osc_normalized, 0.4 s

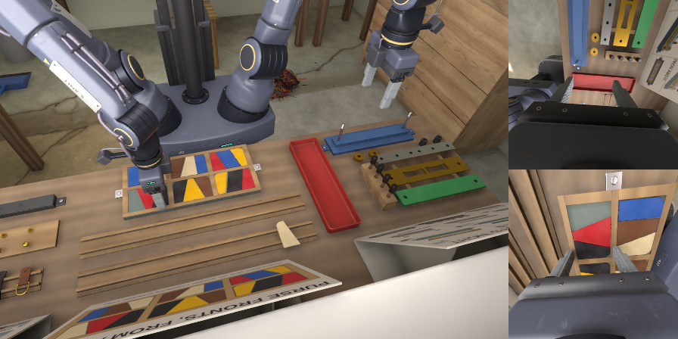R 341 -143 20, 0 0 -100, -100 0 0, 75. L 339 391 232, 0 0 -100, 100 0 0, 75. Camera 847 -46 674, -61 18 -77, 26 97 2

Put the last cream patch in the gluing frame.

[0.039, 0.062, 0.115, 0.000, 0.000, 0.000, -0.36, 0.000, 0.000, 0.000, 0.000, 0.000, 0.000, -0.36]
